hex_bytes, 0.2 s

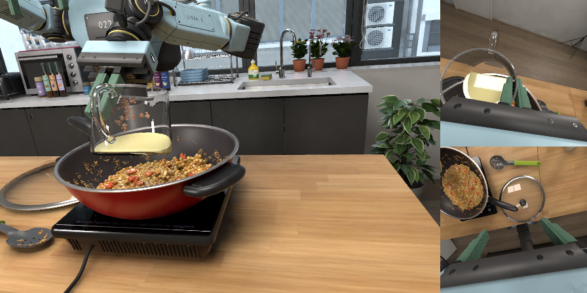R -388 -84 747, 0 100 0, -98 0 19, 110. L -189 94 458, -22 64 -74, -97 -8 21, 7. Camera 349, -3 34 94, 100 8 0

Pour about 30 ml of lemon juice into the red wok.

8008008008008008000007FD8528237F98E5818FFF
